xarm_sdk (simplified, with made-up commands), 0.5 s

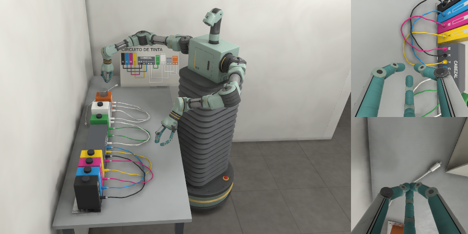R 428 -657 75, 6 -9 -99, -57 82 -10, 0, tips 0 -6 147, 6 4 147, -6 4 147. L 602 192 115, 64 0 -77, 77 0 64, 24, tips 0 20 147, 17 -10 147, -17 -10 146. Base. Camera 1441 1225 1181, -56 -61 -56, -76 65 4
right.set_servo_cartesian([428.4, -657.0, 75.3, -174.0, -0.1, -145.3])
right.set_gripper_position(0)
right.move_thumb(0.0, -6.2, 147.2)
right.move_index(5.8, 3.6, 147.1)
right.move_middle(-6.0, 3.6, 146.9)
left.set_servo_cartesian([602.0, 192.3, 114.8, 140.2, 0.0, 89.9])
left.set_gripper_position(141)
left.move_thumb(0.0, 19.5, 146.6)
left.move_index(17.1, -9.8, 146.7)
left.move_middle(-17.4, -10.3, 146.4)
base.move(0.0, 0.0, 0.0)

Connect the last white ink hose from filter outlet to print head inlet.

right.set_servo_cartesian([407.6, -656.3, 73.3, -175.9, -2.7, -152.4])
right.move_thumb(0.0, -7.7, 144.2)
right.move_index(5.3, 3.1, 143.6)
right.move_middle(-5.5, 3.2, 143.4)
left.set_servo_cartesian([601.9, 192.5, 114.8, 140.1, 0.1, 89.9])
left.set_gripper_position(140)
left.move_thumb(0.0, 19.6, 146.2)
left.move_index(17.5, -10.4, 146.7)
left.move_middle(-17.7, -10.6, 146.8)
base.move(-0.1, -0.2, 0.0)
